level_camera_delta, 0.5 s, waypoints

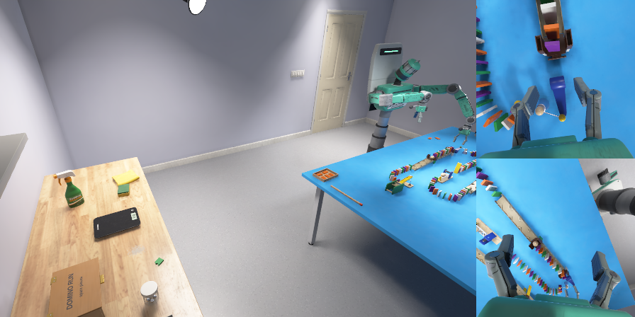R 1575 752 2180, 0 100 0, 30 -1 95, 116. L 2091 995 2243, -29 94 -18, -53 0 85, 61. Base. Camera 1103, 0 46 89, 100 0 0

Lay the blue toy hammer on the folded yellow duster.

R500500500500500500500 L500576501500500500500 B500500500
